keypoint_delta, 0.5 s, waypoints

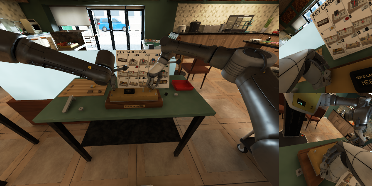R 99 348 522, 1 100 0, -82 1 -57, 27, tips 15 29 134, 26 72 136, 7 73 135, -11 46 61. L -173 346 509, -1 100 0, 36 0 -93, 27, tips 15 -28 134, 27 -70 136, 7 -72 136, -11 -46 61. Base. Camera 444, 0 62 79, 100 0 0

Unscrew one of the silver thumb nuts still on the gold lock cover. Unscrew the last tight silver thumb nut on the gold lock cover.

R501499500510501458487501543t499498500i500504500m500503500r500498510 L499500500456500497545501500t500502500i499495500m500498500r500503510 B500500500
